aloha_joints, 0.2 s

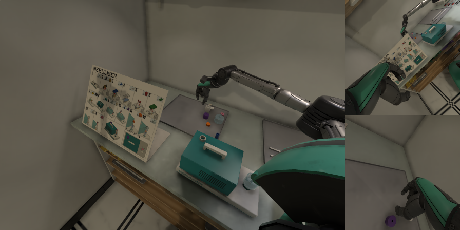R joints 65 76 -58 80 78 -53 9, 567 -510 927, 0 1 -100, 100 -9 0, 21, tips 15 21 124, 15 72 126, 6 44 74, -10 41 66, -22 39 60. L joints 86 43 -36 88 99 -104 -25, 493 194 1179, -2 0 -100, -31 95 1, 38, tips 15 -20 124, 24 -73 125, 6 -73 125, -10 -40 66, -22 -39 59. Torso joints 245. Base. Head -31 33. Camera 131 -45 1308, 65 -43 -63, -50 -86 6
[1.507, 0.757, -0.628, 1.538, 1.723, -1.817, -0.431, 0.39, 0.015, -0.020, 0.124, 0.024, -0.073, 0.125, 0.006, -0.073, 0.125, -0.010, -0.040, 0.066, -0.022, -0.039, 0.059, 1.142, 1.332, -1.015, 1.401, 1.358, -0.927, 0.154, 0.22, 0.015, 0.021, 0.124, 0.015, 0.072, 0.126, 0.006, 0.044, 0.074, -0.010, 0.041, 0.066, -0.022, 0.039, 0.060, 0.245, 0.000, 0.000, 0.000, -0.533, 0.579]

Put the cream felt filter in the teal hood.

[1.507, 0.757, -0.629, 1.538, 1.723, -1.818, -0.432, 0.40, 0.016, -0.020, 0.124, 0.024, -0.073, 0.125, 0.006, -0.073, 0.125, -0.010, -0.040, 0.066, -0.021, -0.039, 0.059, 1.147, 1.251, -0.993, 1.141, 1.377, -0.907, 0.047, 0.21, 0.015, 0.023, 0.124, 0.015, 0.069, 0.126, 0.006, 0.043, 0.073, -0.010, 0.041, 0.066, -0.021, 0.039, 0.059, 0.245, 0.000, 0.000, 0.001, -0.533, 0.579]
